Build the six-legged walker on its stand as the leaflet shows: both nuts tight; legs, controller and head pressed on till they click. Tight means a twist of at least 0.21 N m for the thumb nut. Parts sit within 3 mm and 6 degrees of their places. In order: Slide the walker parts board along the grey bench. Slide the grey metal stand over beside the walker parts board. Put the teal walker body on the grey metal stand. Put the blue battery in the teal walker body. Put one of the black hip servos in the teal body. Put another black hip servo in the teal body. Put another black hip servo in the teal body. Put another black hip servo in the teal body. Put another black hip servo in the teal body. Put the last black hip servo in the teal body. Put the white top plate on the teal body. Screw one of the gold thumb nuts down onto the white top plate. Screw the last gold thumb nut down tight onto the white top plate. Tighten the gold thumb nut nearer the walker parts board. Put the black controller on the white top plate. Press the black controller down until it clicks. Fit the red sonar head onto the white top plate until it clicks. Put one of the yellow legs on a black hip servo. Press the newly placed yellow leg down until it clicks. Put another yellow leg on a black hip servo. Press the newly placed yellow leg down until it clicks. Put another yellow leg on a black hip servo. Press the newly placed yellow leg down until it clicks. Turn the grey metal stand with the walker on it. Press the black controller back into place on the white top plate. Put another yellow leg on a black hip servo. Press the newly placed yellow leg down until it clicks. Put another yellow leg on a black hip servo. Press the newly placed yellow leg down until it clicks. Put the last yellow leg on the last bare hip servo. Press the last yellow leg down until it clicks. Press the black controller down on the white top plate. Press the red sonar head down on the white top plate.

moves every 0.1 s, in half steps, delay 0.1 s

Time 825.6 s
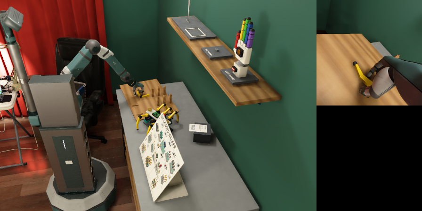C535 R464808724499600503587500549021t515521624i515572626m506543574e397685677

Rt500506500i500494500
Rt500505500i500493500
Rt500504500i501493500
Rt500504500i501492499
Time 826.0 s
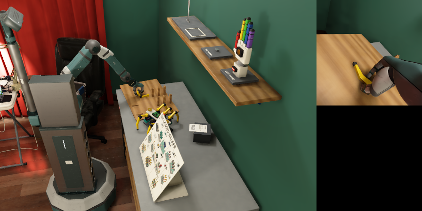C535 R465808724499600503587500549012t515528624i515568626m506543574e397685677

Rt500504500i501491499
Rt500502499i500494498
Rt500506498i501491497m500500497
hold
